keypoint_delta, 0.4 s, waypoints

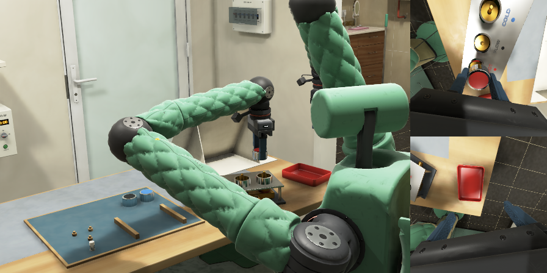R 391 524 1878, 0 100 0, 48 0 87, 110. L 158 575 1690, -1 100 0, -23 0 97, 46. Camera 737, -1 29 96, 100 3 0

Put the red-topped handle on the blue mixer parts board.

R500499500 L352507482502500490498500509
